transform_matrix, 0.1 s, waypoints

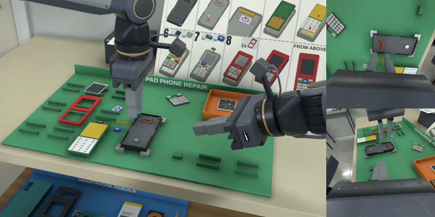R 494 107 60, -21 86 -46, 97 24 0, 0. L 481 265 46, 0 0 -100, -91 -41 0, 19. Camera -16 -212 468, 66 53 -52, 64 -77 2
right matrix: -0.107 0.971 -0.213 0.494 0.442 0.239 0.865 0.107 0.890 -0.002 -0.455 0.060; gripper: 0.000
left matrix: 0.406 -0.914 0.000 0.481 -0.914 -0.406 -0.005 0.265 0.004 0.002 -1.000 0.046; gripper: 0.019

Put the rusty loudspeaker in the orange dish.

right matrix: -0.110 0.970 -0.219 0.493 0.442 0.245 0.863 0.107 0.890 -0.002 -0.455 0.060
left matrix: 0.414 -0.910 0.001 0.485 -0.910 -0.414 -0.001 0.255 0.001 -0.001 -1.000 0.046
